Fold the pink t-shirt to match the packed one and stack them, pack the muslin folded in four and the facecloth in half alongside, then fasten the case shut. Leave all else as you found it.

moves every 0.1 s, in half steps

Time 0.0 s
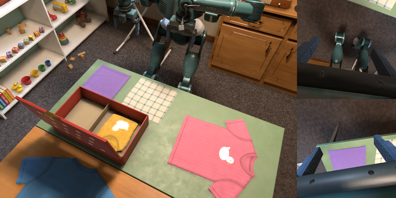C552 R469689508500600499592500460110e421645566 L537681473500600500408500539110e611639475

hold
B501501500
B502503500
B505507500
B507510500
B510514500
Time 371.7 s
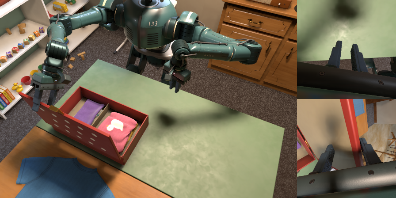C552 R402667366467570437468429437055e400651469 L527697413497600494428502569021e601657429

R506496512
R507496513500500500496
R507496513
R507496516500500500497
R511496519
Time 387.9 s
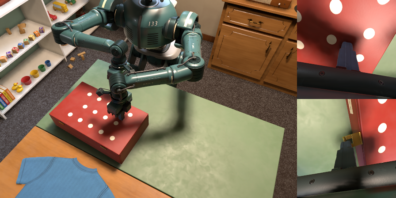C552 R461710424489598481450478416000e400659467 L468712385497600494551507586000e542660409

R500506500496500502500
R500506500495500503500
R500506500495500503500
R502504501493500505500
R500504500492500504500
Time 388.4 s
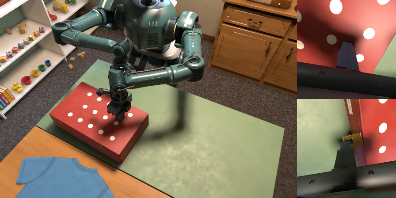C552 R462711425485596476451472418000e400659467 L468712385497600494551507586000e542660409

R500506500491500505500
R500508500491500505500
R502508501489500507500
R500508500488500508500
R500510500487500507500
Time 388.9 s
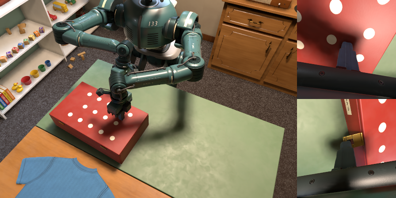C552 R462713425480592467453462421000e402658466 L468712385496600494551507586000e542660409

R498512499485500509500
R498512499485500509500
R498510496484500510500
R498512496484500510500
R498512496483500509500
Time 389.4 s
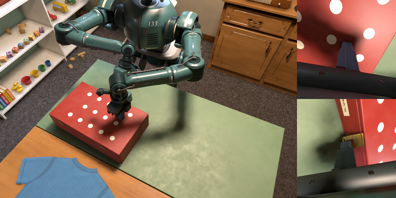C552 R462716424472584454457447427000e404658465 L468712385496600494551507586000e542660409

R498512496483500509500
R497512495483500512500
R497512495483500512500
R497510495483500509500
R497510495483500509500
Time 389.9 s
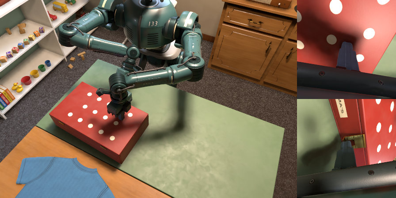C552 R461719423465573441462431438000e408659462 L468712385496600494551507586000e542660409

R496510492484500510500
R496508492484500510500
R497506495485500509500e522494492
R497506495487500507500e523486493
R496506492488500508500e523482493
